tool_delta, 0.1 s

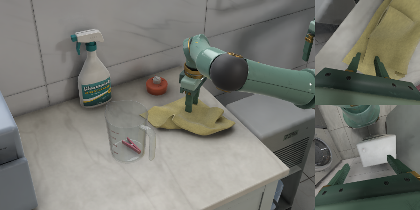R 552 815 1288, 0 100 0, -87 0 -49, 110. L 124 932 1150, -2 100 -3, -45 -4 -89, 40. Camera 1750, 1 63 78, 100 -1 0

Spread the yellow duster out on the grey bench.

R500500500 L501500501500500500493
